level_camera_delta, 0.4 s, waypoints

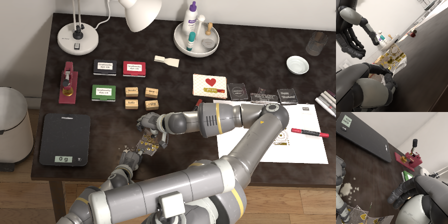R 112 1522 943, -2 99 12, -85 -8 51, 37, tips 12 15 105, 18 64 105, 3 64 105, -10 64 102, -23 66 92. L 78 1615 866, 14 90 40, -28 43 -86, 0, tips 28 -66 79, 24 -93 102, 5 -33 54, -8 -32 50, -18 -32 46. Camera 2360, 10 82 56, 99 -12 0

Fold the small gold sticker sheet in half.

R483509521509495525499t500500500i500499500m500500500r500500500l500500499 L500504499499500501500t501502503i499505502m500500501r500500500l500501501
